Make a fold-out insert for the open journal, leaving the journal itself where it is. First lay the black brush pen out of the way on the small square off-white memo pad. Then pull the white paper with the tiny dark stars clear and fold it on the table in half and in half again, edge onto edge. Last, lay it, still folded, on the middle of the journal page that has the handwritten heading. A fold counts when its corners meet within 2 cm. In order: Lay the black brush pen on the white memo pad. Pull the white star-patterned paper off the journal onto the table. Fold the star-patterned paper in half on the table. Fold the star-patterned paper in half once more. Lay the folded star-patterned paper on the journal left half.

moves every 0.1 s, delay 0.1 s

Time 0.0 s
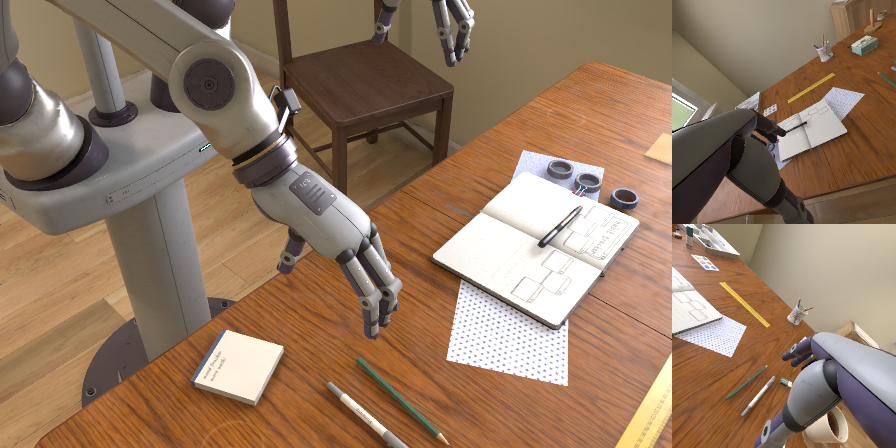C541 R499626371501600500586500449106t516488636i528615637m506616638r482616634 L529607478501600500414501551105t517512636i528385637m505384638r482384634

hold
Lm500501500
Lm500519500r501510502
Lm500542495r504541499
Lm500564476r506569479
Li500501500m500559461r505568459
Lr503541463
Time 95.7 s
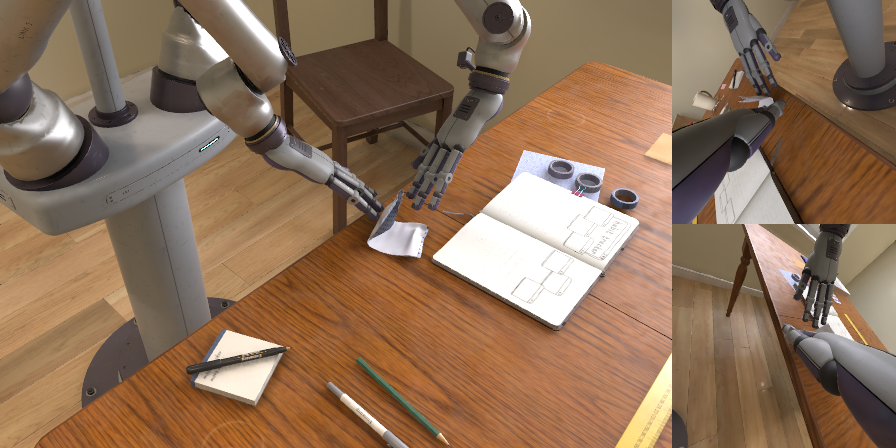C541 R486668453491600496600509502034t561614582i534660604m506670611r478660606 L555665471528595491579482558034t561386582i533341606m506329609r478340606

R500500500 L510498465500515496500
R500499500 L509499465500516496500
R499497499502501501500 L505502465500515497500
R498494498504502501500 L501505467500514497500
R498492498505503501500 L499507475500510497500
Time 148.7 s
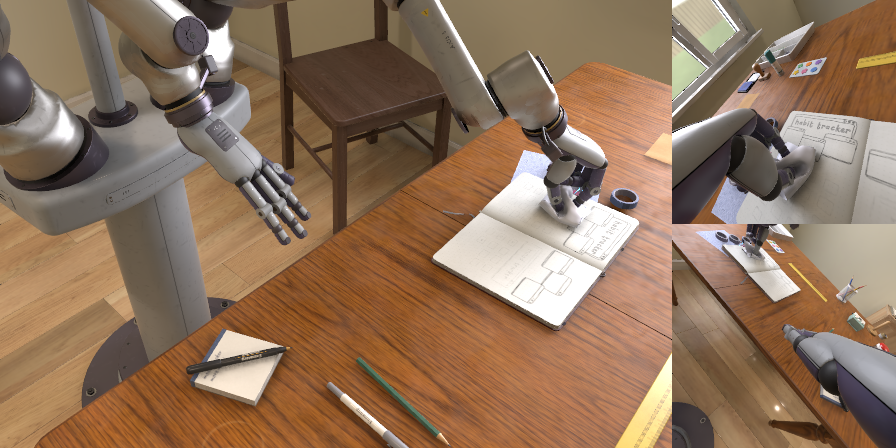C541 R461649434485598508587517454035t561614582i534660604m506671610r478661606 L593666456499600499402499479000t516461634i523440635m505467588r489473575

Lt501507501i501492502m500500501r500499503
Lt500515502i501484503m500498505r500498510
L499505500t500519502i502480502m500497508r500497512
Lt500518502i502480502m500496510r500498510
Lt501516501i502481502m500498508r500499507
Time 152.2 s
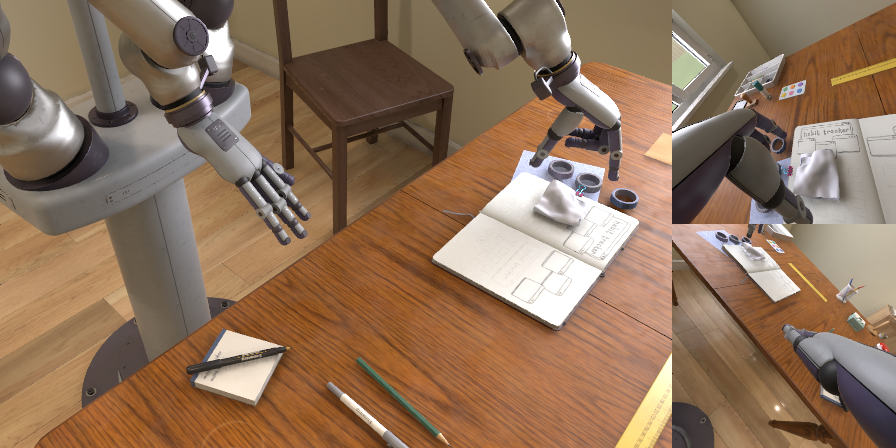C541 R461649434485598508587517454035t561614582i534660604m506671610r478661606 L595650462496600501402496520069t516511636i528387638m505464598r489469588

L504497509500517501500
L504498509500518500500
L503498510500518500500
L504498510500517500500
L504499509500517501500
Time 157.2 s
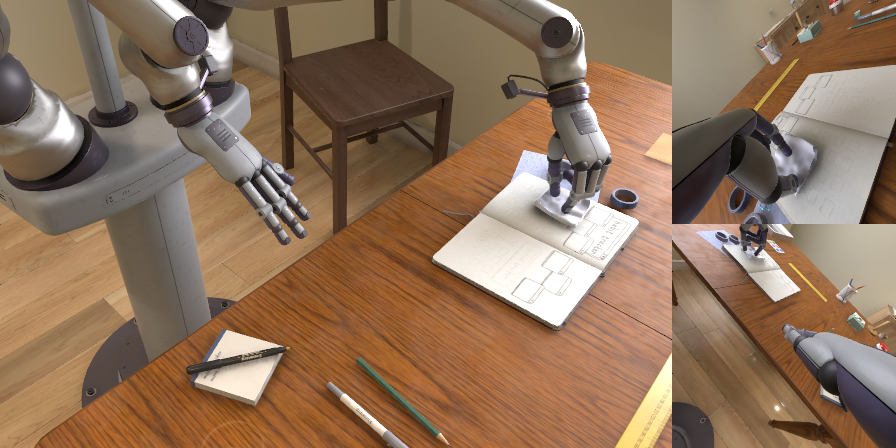C541 R461649434485598508587517454035t561614582i534660604m506671610r478661606 L593666460501600498466502594008t516470636i524427638m505464599r489469588

hold
L499500500t500502501
L499495500i500499501
L500490500
L501487500t500501500
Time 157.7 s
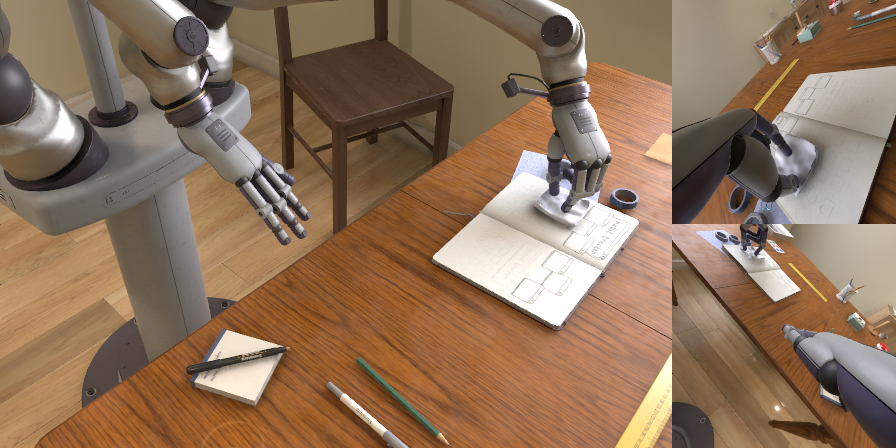C541 R461649434485598508587517454035t561614582i534660604m506671610r478661606 L592664460500600499466501594010t516472637i524426638m505464599r489469588

L501485501t500500499
L502484502t500499499i500501499
L504481505
L505481506
L504488505
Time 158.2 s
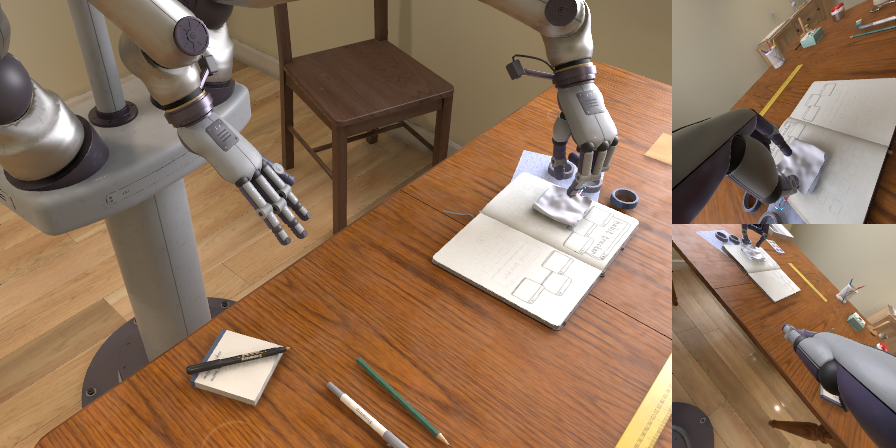C541 R461649434485598508587517454035t561614582i534660604m505671610r478661606 L593656461500600499466502594009t516471637i524427638m505464599r489469588

hold
hold
hold
L504496510496501498500t500504500i500496500
L509493521491502497500t500509500i501491500
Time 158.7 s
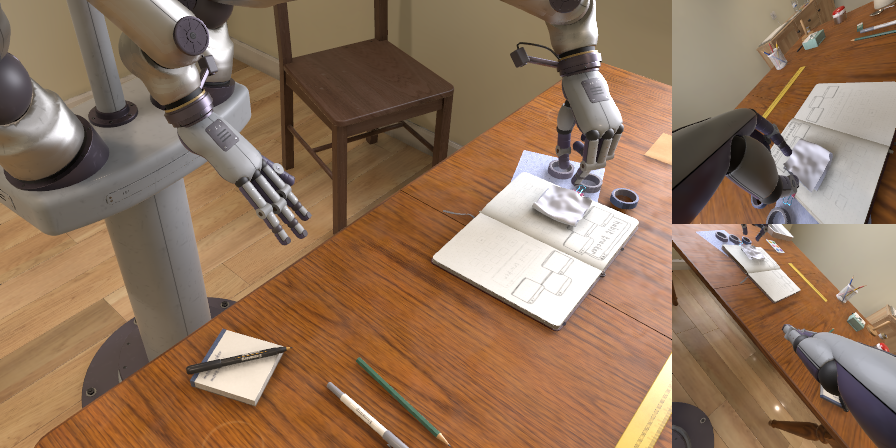C541 R461649434485598508587517454035t561614582i534660604m506671610r478661606 L595653463501600498466502594009t516471637i524427638m505464599r489469588

L513492532487502496500t500514500i501486500
L514495536484503495500t500517500i501483500
L514497537483503495500t500518500i502483500
L512501534484502496500t500518500i501483500
L508502526487502496500t500518500i501483500
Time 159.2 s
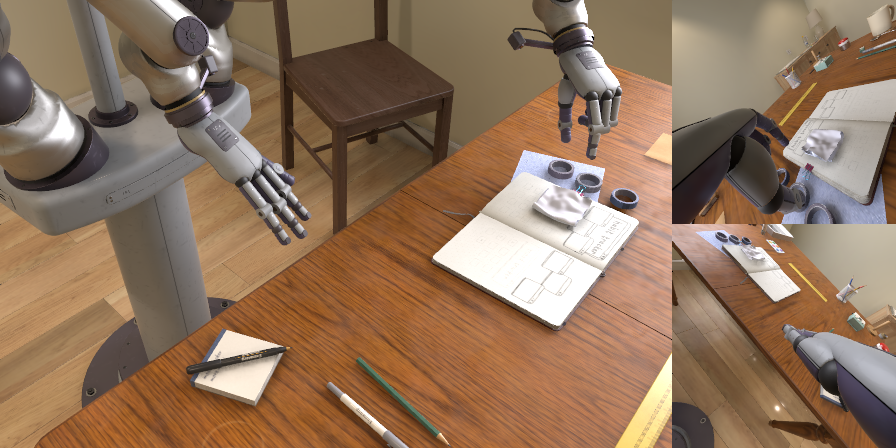C541 R461649434485598508587517454035t561614582i534660604m505671610r478661606 L602650479509596472472529591043t516493637i527404638m506464598r489469588

L506502518491501497500t500516499i501485500
L503501509495500499500i501490499
hold
hold
hold
L493494506501500501500
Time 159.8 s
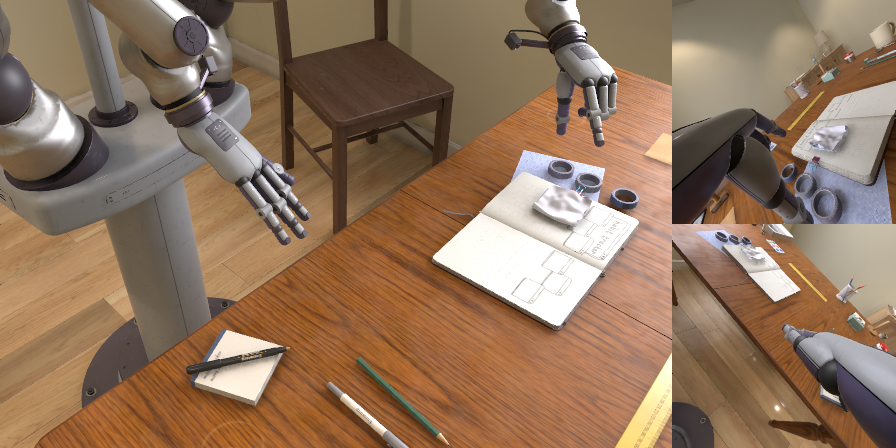C541 R461649434485598508587517454035t561614582i534660604m505671610r478661606 L604651486512591461474541588070t516512636i528386637m506464598r489469588

L485486512503500501500
L477476519505500501500
L472473523507501502500
L470470526507501502500
L471473524507500502500
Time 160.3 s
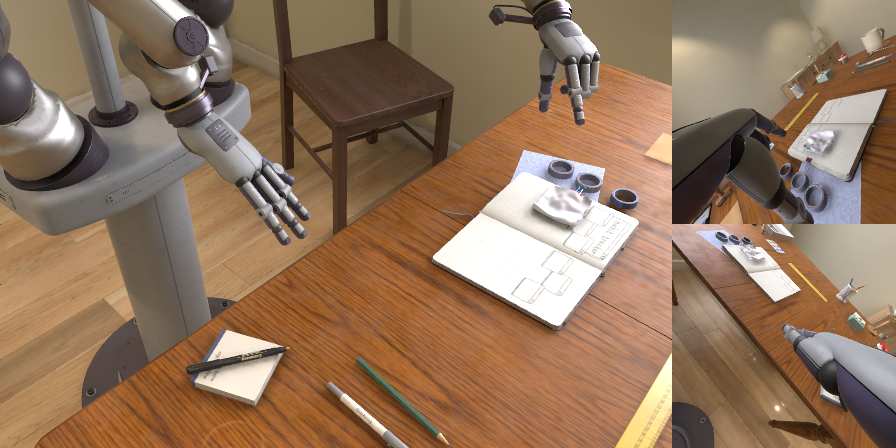C541 R461649434485598508587517454035t561614582i534660604m505671610r478661606 L593641495510594468474533591071t516512636i528386637m506464598r489469588

L477478519505500502500
L485485512504501502500
L493493507
hold
hold
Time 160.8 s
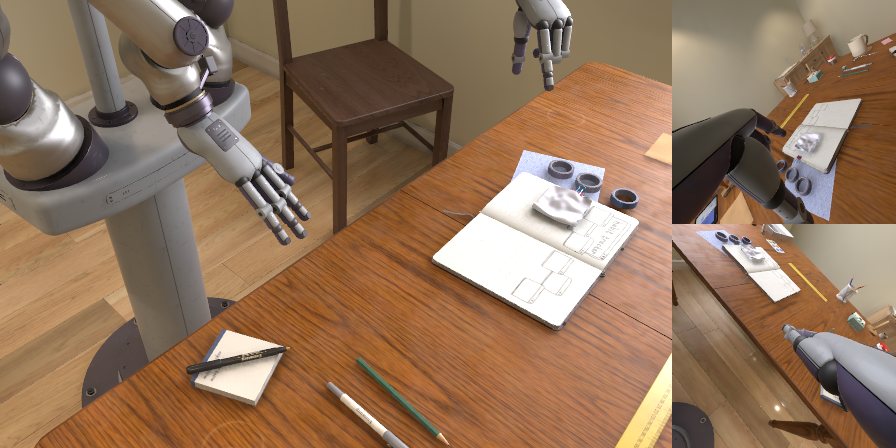C541 R461649434485598508587517454035t561614582i534660604m506671610r478661606 L584632502507597475474526593071t516512636i528386637m505464598r489469588

L500500500
hold
hold
hold
hold
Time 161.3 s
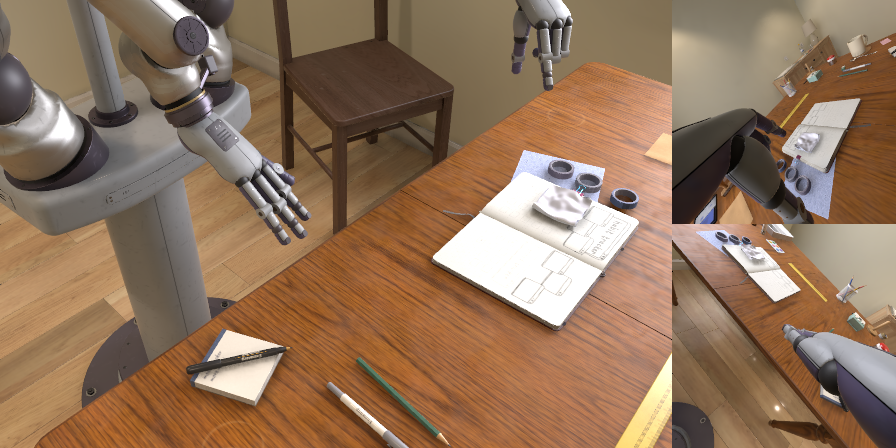C541 R461649434485598508587517454035t561614582i534660604m506671610r478661606 L584632503507597475474526593071t516512636i528386637m505464598r489469588

hold
hold
hold
hold
hold
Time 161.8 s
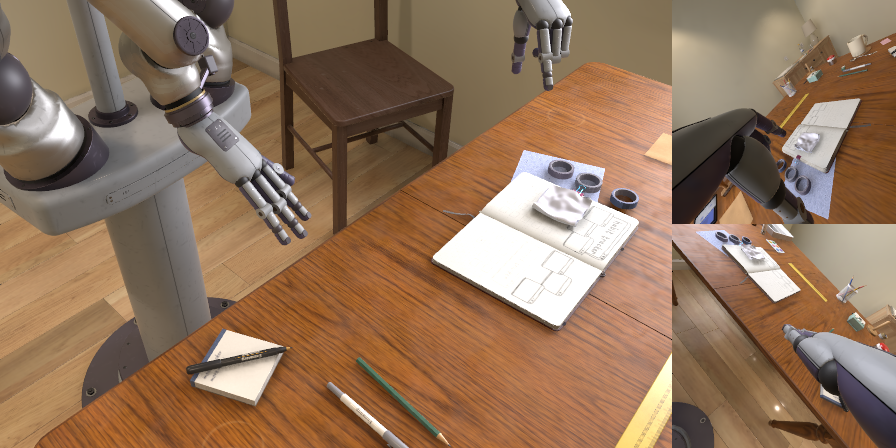C541 R461649434485598508587517454035t561614582i534660604m505671610r478661606 L584632503507597475474526593071t516512636i528386637m505464598r489469588

done
